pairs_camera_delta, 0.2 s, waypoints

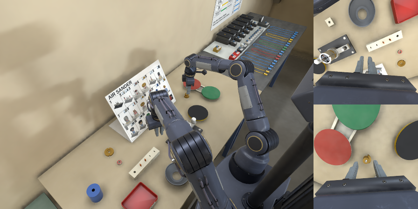R 205 -100 1357, 1 69 72, 2 72 -69, 46. L 11 134 974, 1 69 72, -94 26 -24, 12. Base. Camera 969, -1 -70 -72

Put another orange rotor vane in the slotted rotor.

R: position x=+1 y=+0 z=+0 rotation rx=-0.1 ry=-0.1 rz=-0.4 | L: position x=-41 y=+28 z=-16 rotation rx=-0.3 ry=-11.3 rz=-11.7 grip=+4 | base forward=+0 left=+0 turn_left=+0.0
